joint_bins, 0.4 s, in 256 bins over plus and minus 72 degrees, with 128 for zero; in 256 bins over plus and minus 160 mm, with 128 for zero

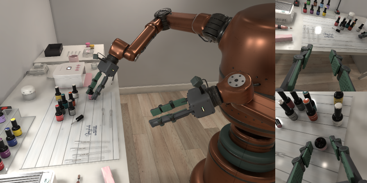R joints -52 75 35 120 52 -36 -139, 431 -695 33, 61 -18 -77, -29 -96 0, 50. L joints 75 26 -79 120 13 -54 66, 523 -256 129, 44 -77 -47, -87 -50 0, 50. Torso joints 259. Camera 1014 41 532, -70 -54 -48, -61 79 0

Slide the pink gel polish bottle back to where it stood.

126 117 146 138 141 112 115 93 128 128 128 128 128 128 128 93 128
